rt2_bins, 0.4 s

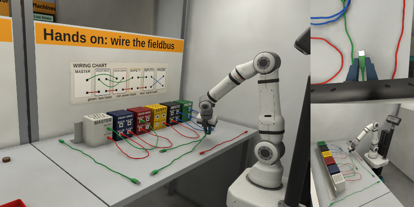R 431 -129 53, 6 -47 -88, -99 -13 0, 14. Base. Camera -143 1169 510, 59 -78 -21, -79 -61 6

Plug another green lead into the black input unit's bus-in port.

0 163 118 156 129 128 184 254 128 128 128
